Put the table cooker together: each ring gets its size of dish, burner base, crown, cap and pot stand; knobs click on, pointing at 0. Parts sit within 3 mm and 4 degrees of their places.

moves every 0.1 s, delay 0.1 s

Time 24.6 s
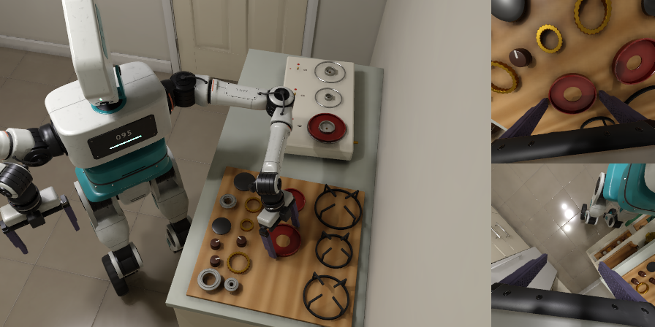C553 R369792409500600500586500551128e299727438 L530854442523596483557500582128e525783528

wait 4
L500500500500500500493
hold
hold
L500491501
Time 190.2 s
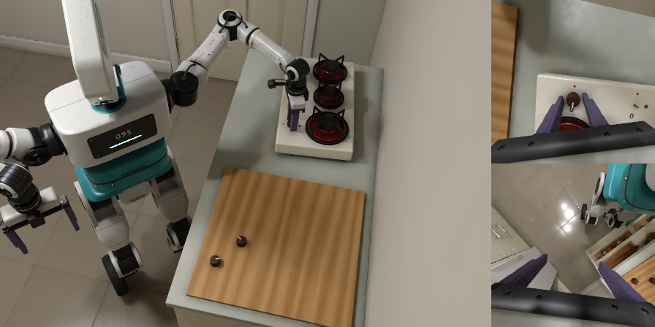C553 R369792409500600500586500551128e299726438 L540842556500600500486500599046e483768605

hold
L500491500
L499481498
L496476490500501500500
L493475480500503500500
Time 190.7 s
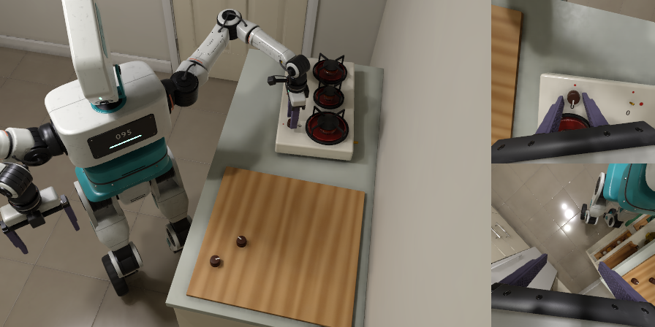C553 R369792409500600500586500551128e299726438 L540838556500600500486500599046e483767605

L488484467500508499500
L484495457500512499500e519506490
L482501453500515499500
L482503452500516498500
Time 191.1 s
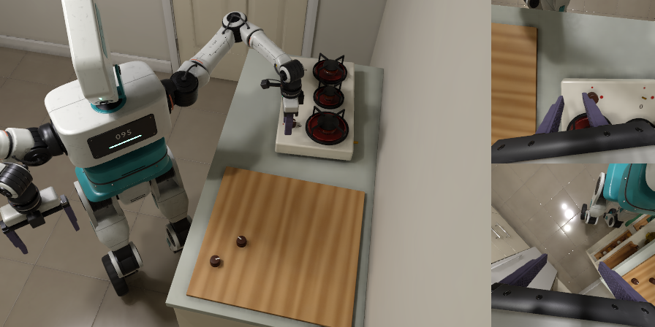C553 R369792409500600500586500551128e299726438 L533831540502600500500500600046e488768602

L482504453499517498500
L482504454499517498500
L483503456499517498500
L484503457499517499500
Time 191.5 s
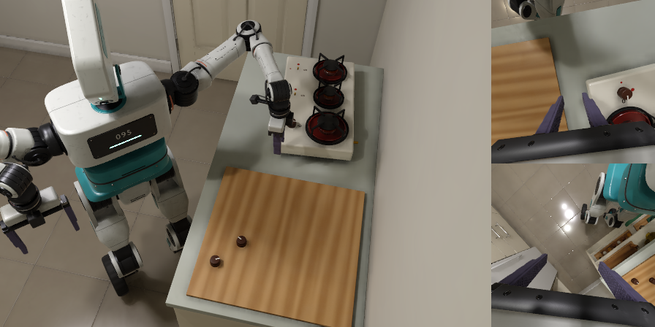C553 R369792409500600500586500551128e299726438 L526832522505600499523500597046e500770594

L484503458499518499500
L484504458499518498500
L484505459498517498500
L484505459498517499500
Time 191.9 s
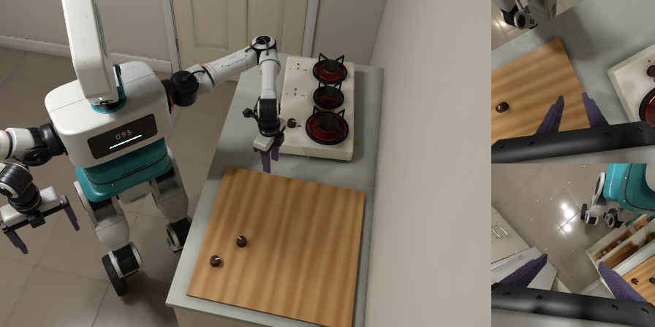C553 R369792409500600500586500551128e299726438 L519834503507600497548499588046e512774580

L484506458498517499500
L485507458498517498500
L484508458498517498500e514510460
L483508457498517499500
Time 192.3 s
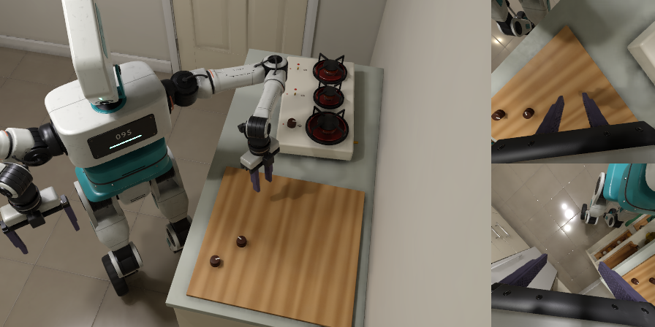C553 R369792409500600500586500551128e299726438 L511837482508599492572499570046e521780562

L483508455497518499500
L482509454497518499500
L482508453498516499500
L482508453498515499500
